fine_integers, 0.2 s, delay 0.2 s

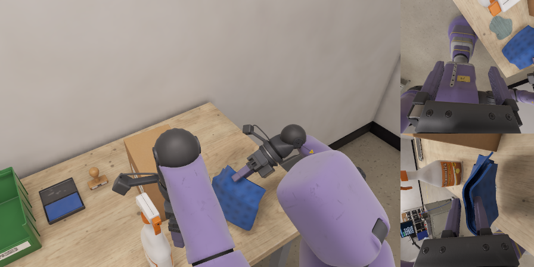R 263 -282 159, 70 42 -57, -27 -59 -76, 20. L 327 -15 335, 0 0 -100, 0 -100 0, 68. Camera 209 295 844, 19 -72 -67, -97 -23 -3
26329,-28175,15924,-21751,7359,-7711,1986,32750,-1495,33474,-31395,4,16,6800

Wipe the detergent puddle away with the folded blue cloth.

29859,-20406,15857,-22565,5906,-6751,0,32747,-1510,33477,-31397,7,31,6800
